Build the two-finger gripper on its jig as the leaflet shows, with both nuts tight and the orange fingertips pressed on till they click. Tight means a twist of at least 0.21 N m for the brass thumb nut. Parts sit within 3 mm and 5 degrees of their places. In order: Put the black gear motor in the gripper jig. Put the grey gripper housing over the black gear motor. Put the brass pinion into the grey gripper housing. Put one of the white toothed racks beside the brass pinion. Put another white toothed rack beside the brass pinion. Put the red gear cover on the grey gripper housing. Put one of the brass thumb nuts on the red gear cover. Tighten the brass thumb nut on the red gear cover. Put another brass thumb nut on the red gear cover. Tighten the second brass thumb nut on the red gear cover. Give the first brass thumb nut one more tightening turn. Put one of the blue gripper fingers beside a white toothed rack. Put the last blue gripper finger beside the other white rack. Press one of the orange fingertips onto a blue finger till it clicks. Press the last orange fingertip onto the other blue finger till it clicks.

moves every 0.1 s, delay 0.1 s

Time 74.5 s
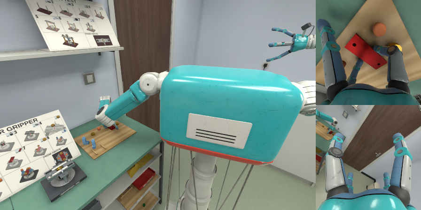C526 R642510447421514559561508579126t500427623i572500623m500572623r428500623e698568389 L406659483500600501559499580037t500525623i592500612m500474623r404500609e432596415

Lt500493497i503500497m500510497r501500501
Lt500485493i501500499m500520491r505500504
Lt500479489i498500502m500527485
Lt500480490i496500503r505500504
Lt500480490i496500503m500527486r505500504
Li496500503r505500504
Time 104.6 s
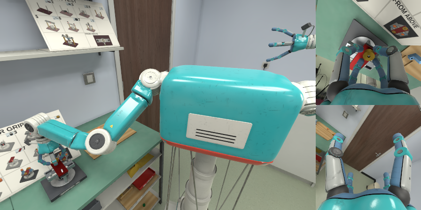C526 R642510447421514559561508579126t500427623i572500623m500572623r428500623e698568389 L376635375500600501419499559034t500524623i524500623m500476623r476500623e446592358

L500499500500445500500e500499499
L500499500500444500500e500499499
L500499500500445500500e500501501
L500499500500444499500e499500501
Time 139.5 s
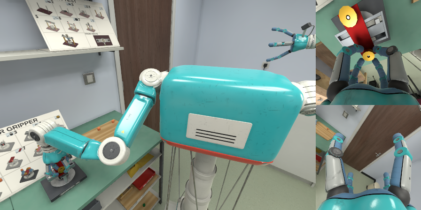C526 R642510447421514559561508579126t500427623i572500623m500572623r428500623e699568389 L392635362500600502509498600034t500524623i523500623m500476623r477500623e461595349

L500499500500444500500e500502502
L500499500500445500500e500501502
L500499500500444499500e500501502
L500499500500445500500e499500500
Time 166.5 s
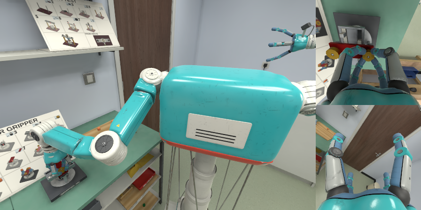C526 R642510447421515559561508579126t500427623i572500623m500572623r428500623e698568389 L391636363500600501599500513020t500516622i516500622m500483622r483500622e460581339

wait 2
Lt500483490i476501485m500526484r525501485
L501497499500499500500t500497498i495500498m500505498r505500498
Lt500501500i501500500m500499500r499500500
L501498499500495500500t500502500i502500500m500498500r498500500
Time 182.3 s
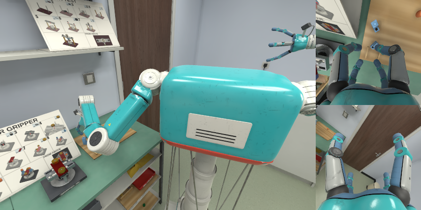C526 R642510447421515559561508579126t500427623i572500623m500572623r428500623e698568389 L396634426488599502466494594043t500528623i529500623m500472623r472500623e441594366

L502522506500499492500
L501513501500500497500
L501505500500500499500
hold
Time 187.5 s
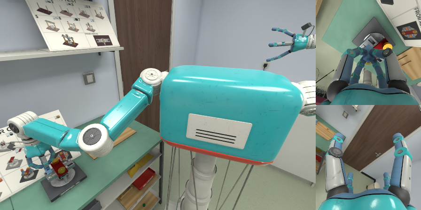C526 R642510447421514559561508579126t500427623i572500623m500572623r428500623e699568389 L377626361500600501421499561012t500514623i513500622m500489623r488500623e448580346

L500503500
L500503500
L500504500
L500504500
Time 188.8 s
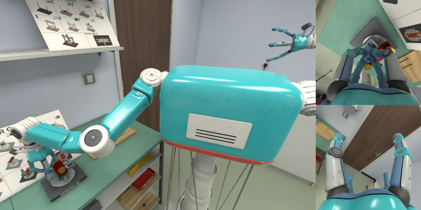C526 R642510447421514559561508579126t500427623i572500623m500572623r428500623e699568389 L377631361500600502420499560012t500514623i513500622m500489623r488500623e448582347

Lt500492496i490500496m500513493r511500495
Lt500501500i499500500m500501500r501500500
Lt500502500i501500500m500499500r499500500
Lt500502500i502500500m500498500r498500500
L500492500t500503499i503500499m500497499r497500499
L500478501500501501500t500507500i508500500m500490500r491500500
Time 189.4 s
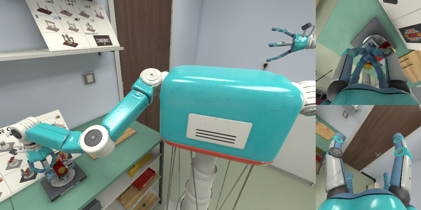C526 R642510447421514559561508579126t500427623i572500623m500572623r428500623e699568389 L377631361500600502420499560017t500517623i516500623m500486623r485500623e448581347

L503470507498508504500t500511500i512500500m500485500r487500500e505493493
L508472518494518509500e513499491
L511480527492524513500r493500500
L512491530491526514500i503500500e520512495
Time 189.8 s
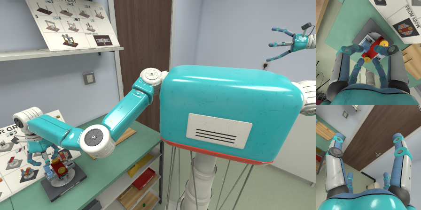C526 R642510447421514559561508579126t500427623i572500623m500572623r428500623e698568389 L379620366489599497433495574041t500527623i526500623m500473623r474500623e453580343

L512499530490527514500e520519501
L512503529489527513500e518517501
L511504529489528511500e516517504
L511504528488529508500e512513504
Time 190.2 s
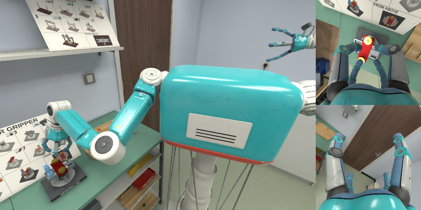C526 R642510447421514559561508579126t500427623i572500623m500572623r428500623e698568389 L385619379466594492470497595044t500528623i528500623m500471623r472500623e461587343

L511504528488529506500e506503500
L510504527488529503500e503504501
L510504527488530500500e499506504
L510504528489530497500e493499502
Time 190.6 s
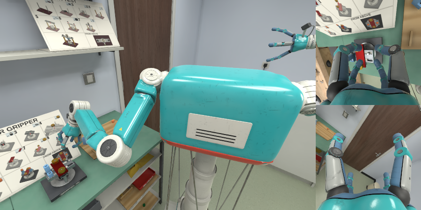C526 R642510447421514559561508579126t500427623i572500623m500572623r428500623e698568389 L390621391454589494514514598044t500528623i528500623m500471623r472500623e462590344

L509504528490530495500e487493501
L507504527491530493500e485499507
L505504528491530490500e479499511
L503503529492529488500e471492512
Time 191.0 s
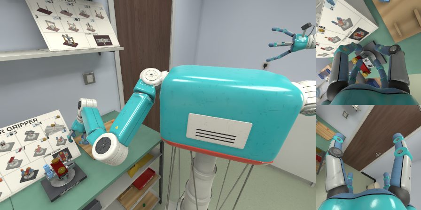C526 R642510447421514559561508579126t500427623i572500623m500572623r428500623e698568389 L394624404460591500558526578044t500528623i528500623m500471623r472500623e455588347

L499503530493529486500e466487514
L495504530494528485500
L489504530495528484500
L482504529496527484500
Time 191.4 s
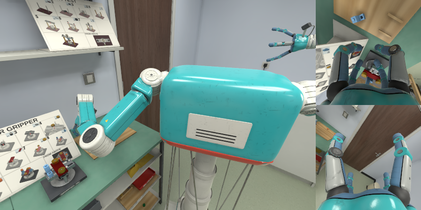C526 R642510447421514559561508579126t500427623i572500623m500572623r428500623e698568389 L394626417480598502589517542044t500528623i528500623m500471623r472500623e439582356

L475507530497524486500e464490538
L470513530498518490500e470497543
L473520524499511494500e480503538
L482526516500505498500
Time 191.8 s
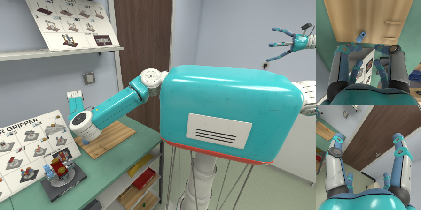C526 R642510447421514559561508579126t500427623i572500623m500572623r428500623e698568389 L384631431499600501599501511044t500528623i528500623m500471623r472500623e427580374

L491526507
L496520502
L499513500
hold
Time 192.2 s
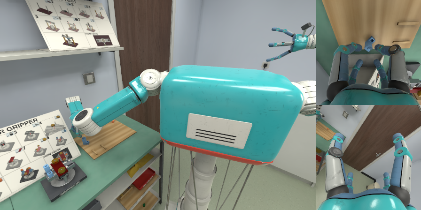C526 R642510447421514559561508579126t500427623i572500623m500572623r428500623e699568389 L380641434500600501600500508044t500528623i528500623m500471623r472500623e427583378

L500500500
hold
hold
hold
L500508499t500496500i496500500m500504500r505500500
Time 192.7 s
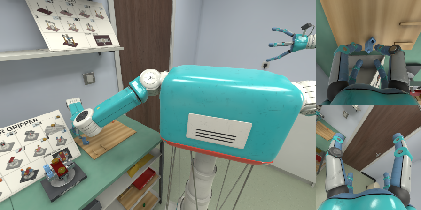C526 R642510447421514559561508579126t500427623i572500623m500572623r428500623e699568389 L380642434500600501600500508044t500528623i528500623m500471623r472500623e427583378

L500518499
L500522499500499500500t500496500i496500500m500504500r505500500e505512506
L500519499t500496500i496500500m500504500r505500500
L501511500t500496500i496500500m500504500r505500500
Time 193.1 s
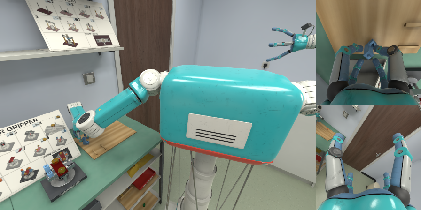C526 R642510447421515559561508579126t500427623i572500623m500572623r428500623e698568389 L380651434500600501600500509035t500523623i524500623m500475623r477500623e429587380

Lt500496500i496500500m500504500r505500500
Lt500496500i495500500m500505500r505500500
Lt500496500m500505500r505500500
Lt500496500i495500500m500505500r505500500
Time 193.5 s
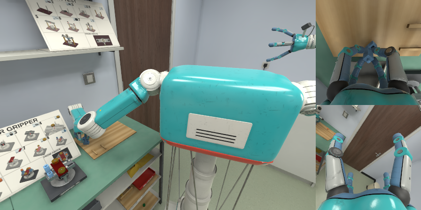C526 R642510447421514559561508579126t500427623i572500623m500572623r428500623e698568389 L380652434500600501600500509024t500518623i519500623m500481623r483500623e429587380

Lt500496500i495500500m500505500r506500500
Lt500496500i495500500m500505500r506500500
Lt500496500i495500500m500505500r506500499
Lt500496500i500500499m500501500r501500499
Lt500497498i493500497m500506497r508500496
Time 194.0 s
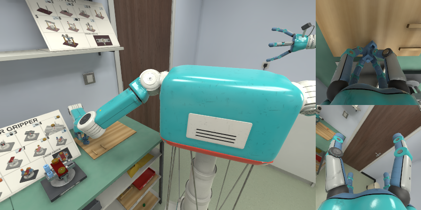C526 R642510447421514559561508579126t500427623i572500623m500572623r428500623e698568389 L380652434500600501600500509015t500513624i516500624m500485624r487500624e429587380

Lt500492495i484500492m500515492r517500491
Lt500486491i477500486m500522486r524500485
L500497500500499500500i477500485m500522486
L500484500500498501500i477500486r523500485
L500470499501496502500i478500487m500521487
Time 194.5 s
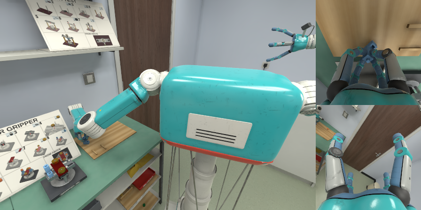C526 R642510447421514559561508579126t500427623i572500623m500572623r428500623e698568389 L380651434500600501599500510012t500512622i514500623m500487622r488500623e428586379

L501462497502487507500e503493482
L504460496504478512500e510498477
L505462493506473515500e515502475
L507468490508472515500e518506477
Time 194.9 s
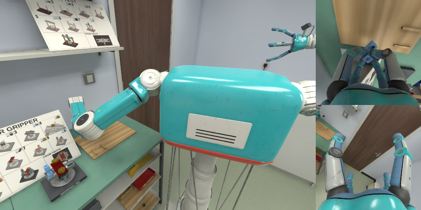C526 R642510447421515559561508579126t500427623i572500623m500572623r428500623e698568389 L381634433486599504593512534012t500512622i514500623m500487622r488500623e431584370

L510475485509471514500e523511477
L512482480510470512500e527514478
L512489475510470510500e530516481
L511494472510470508500e531518485
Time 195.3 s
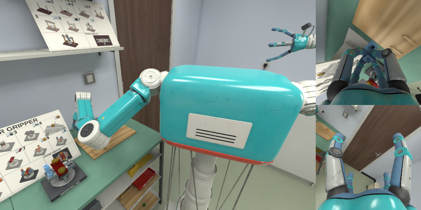C526 R642510447421514559561508579126t500427623i572500623m500572623r428500623e698568389 L385625425464593507565520573012t500512622i514500623m500487622r488500623e443590360

L509496472510470505500e528517490
L507495472511469502500e525515494
L505494471511469499500e520512497
L504495470511469497500e516511500
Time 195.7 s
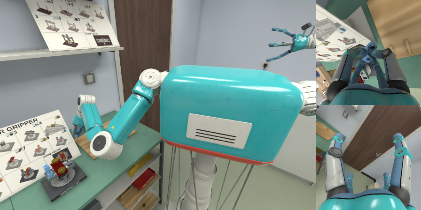C526 R642510447421515559561508579126t500427623i572500623m500572623r428500623e698568389 L388622412457590503524508597012t500512622i514500623m500487622r488500623e454597356

L503495471510469494500e509506500
L502495471509469492500e501495494
L502495470508470490500e497490492
L502494469508471488500e495486489
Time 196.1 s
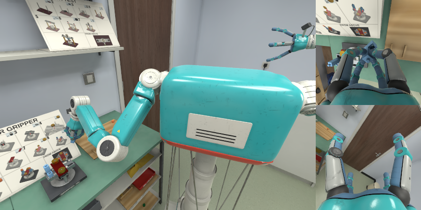C526 R642510447421515559561508579126t500427623i572500623m500572623r428500623e698568389 L389621399467594498477494597012t500512622i514500623m500487622r488500623e456596354

L502495468507471486500e494487492
L502496467506472485500e494487492
L501500468506475486500e496486490
L501505469504478488500e499491492
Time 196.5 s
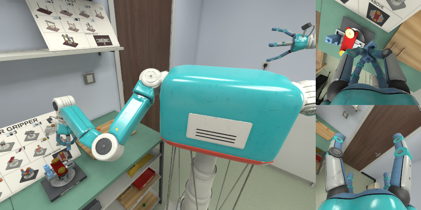C526 R642510447421514559561508579126t500427623i572500623m500572623r428500623e698568389 L389620385489599498436495577012t500512622i514500623m500487622r488500623e453590350

L501510479502485493500
L501513491501492496500
L501510497
L500505499500499500500
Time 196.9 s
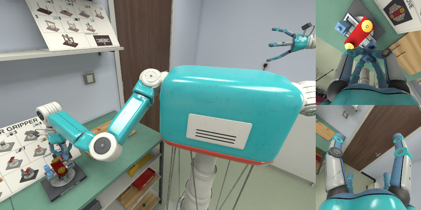C526 R642510447421514559561508579126t500427623i572500623m500572623r428500623e699568389 L390625377500600500422500563012t500512622i514500623m500487622r488500623e454590349

hold
hold
hold
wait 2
L500500500
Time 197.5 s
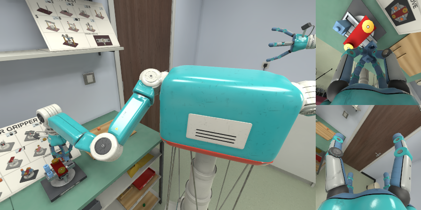C526 R642510447421514559561508579126t500427623i572500623m500572623r428500623e699568389 L390625377500600500422500563012t500512622i514500623m500487622r488500623e454590349

L500501500
L501502501
L501503501
L501503500
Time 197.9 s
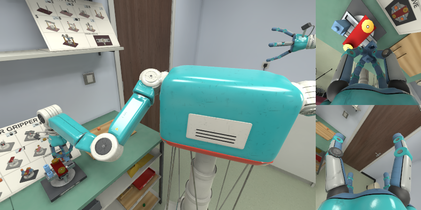C526 R642510447421514559561508579126t500427623i572500623m500572623r428500623e699568389 L390627377500600500422500563012t500512622i514500623m500487622r488500623e455591349

L500503499
L500504500
L500504500
L500504500
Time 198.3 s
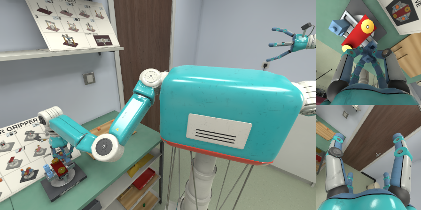C526 R642510447421514559561508579126t500427623i572500623m500572623r428500623e699568389 L390629377500600500422500563012t500512622i514500623m500487622r488500623e455592350

L500505500
L500505500
L500505499
L500503499
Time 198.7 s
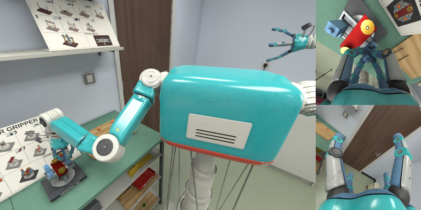C526 R642510447421514559561508579126t500427623i572500623m500572623r428500623e699568389 L390631377500600500422500563012t500512622i514500623m500487622r488500623e456592350

hold
L500500500
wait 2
Lt500492496i487500494m500512494r514500493
L500500500500499500500t500499500i499500500m500501500r501500500
Lt500501500i501500500m500499500r499500500
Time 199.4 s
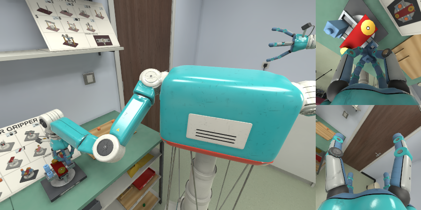C526 R642510447421514559561508579126t500427623i572500623m500572623r428500623e699568389 L390632377500600500422500563013t500513622i514500623m500486623r488500623e456592350

L500498500t500503500i502500500m500498500r498500500
L500485500t500503499i503500499m500497499r497500499
L499471504500500501500t500507500i507500500m500493500r490500500e494493499
L499469522498500507500t500514500i514500500m500486500r483500499e494498503
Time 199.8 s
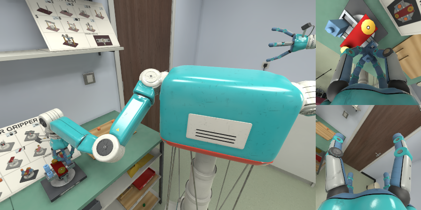C526 R642510447421515559561508579126t500427623i572500623m500572623r428500623e699568389 L390627377500600500422500562019t500516622i517500623m500483623r485500623e454591349

L499478542497500514500t500512501i512500500r486500500e495499503
L499492554498500518500e498507507
L498504559500501521500t500503500e502519517
L498510561503501521500e504527524
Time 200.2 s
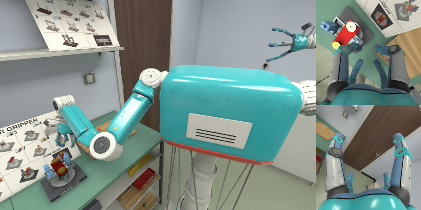C526 R642510447421514559561508579126t500427623i572500623m500572623r428500623e698568389 L390620396477597498424483562045t500529623i529500623m500471623r471500623e454594354

L498511562506501518500t500501500e500520522
L498512562508501512500e492513521
L497511562508502507500e486511527
L496511562507502499500e474502531
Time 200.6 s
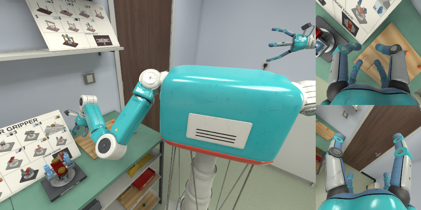C526 R642510447421514559561508579126t500427623i572500623m500572623r428500623e699568389 L390626424456589508431460560047t500530623i530500623m500470623r470500623e451602365

L496511562505502492500e462490533
L496511561502501485500e455482540
L495511561499501481500e458483554
L495515556496500480500e470490564
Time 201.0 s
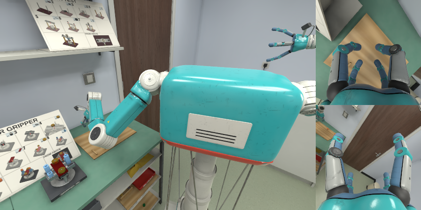C526 R642510447421514559561508579126t500427623i572500623m500572623r428500623e698568389 L389631452470595513426469560047t500530623i530500623m500470623r470500623e434596385

L496520550494500481500e480493567
L497525535494500485500e490496554
L498528521495500489500e498498539
L499525510497500494500e502501524
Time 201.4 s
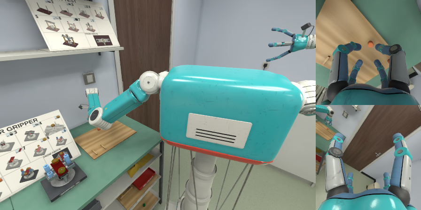C526 R642510447421515559561508579126t500427623i572500623m500572623r428500623e698568389 L389641471496600503422495562047t500530623i530500623m500470623r470500623e429594409

L499518503499500498500
L500510500
L500503499500500500500
hold
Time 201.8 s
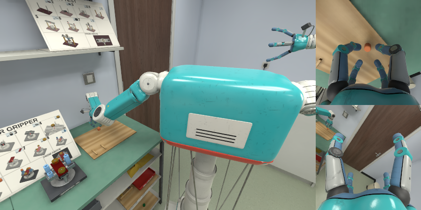C526 R642510447421514559561508579126t500427623i572500623m500572623r428500623e698568389 L389648473499600501422499562047t500530623i530500623m500470623r470500623e430594412

hold
hold
L500508499t500495500i496500500m500504500r505500500
L500517499
L500521499500501500500t500495500i496500500m500504500r505500500
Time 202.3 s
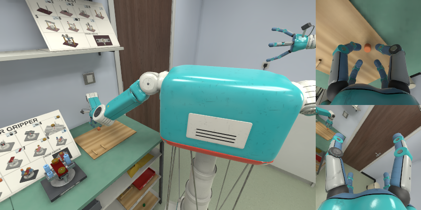C526 R642510447421514559561508579126t500427623i572500623m500572623r428500623e698568389 L389651472500600501422499562043t500528623i529500623m500472623r472500623e431595413

L499519499t500495500i496500500m500504500r505500500
L500511499t500495500i496500500m500504500r505500500
L500503499t500495500i496500500m500504500r505500500
Lt500495500i495500500m500504500r505500500
